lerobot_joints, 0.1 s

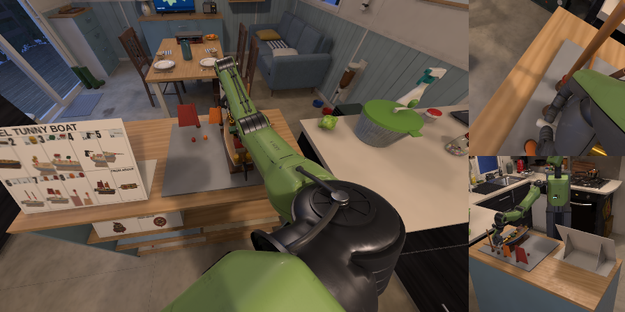R joints 62 23 46 -105 101, 662 -411 96, 34 34 -88, -39 -80 -46, 0, tips 18 35 107, 19 55 108, 6 45 64, -10 42 57. Torso joints 717. Base. Head -37 52. Camera 111 -45 566, 50 -37 -79, -60 -80 0
{"j1.pos": 62.4, "j2.pos": 22.9, "j3.pos": 46.4, "j4.pos": -104.6, "j5.pos": 100.8, "grip.pos": 0, "thumb_x.pos": 17.7, "thumb_y.pos": 35.1, "thumb_z.pos": 106.6, "index_x.pos": 19.1, "index_y.pos": 54.8, "index_z.pos": 107.6, "middle_x.pos": 6.3, "middle_y.pos": 44.7, "middle_z.pos": 64.2, "ring_x.pos": -9.8, "ring_y.pos": 42.3, "ring_z.pos": 57.4, "t1.pos": 717.1, "forward.pos": 0.0, "left.pos": 0.0, "turn_left.pos": 0.0, "pan.pos": -36.7, "tilt.pos": 51.8}

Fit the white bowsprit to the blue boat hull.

{"j1.pos": 60.5, "j2.pos": 22.9, "j3.pos": 50.3, "j4.pos": -106.3, "j5.pos": 101.2, "grip.pos": 0, "thumb_x.pos": 18.5, "thumb_y.pos": 39.1, "thumb_z.pos": 104.8, "index_x.pos": 19.8, "index_y.pos": 50.7, "index_z.pos": 105.3, "middle_x.pos": 6.2, "middle_y.pos": 44.7, "middle_z.pos": 64.2, "ring_x.pos": -9.8, "ring_y.pos": 42.3, "ring_z.pos": 57.4, "t1.pos": 717.1, "forward.pos": 0.0, "left.pos": 0.0, "turn_left.pos": 0.0, "pan.pos": -36.7, "tilt.pos": 51.8}
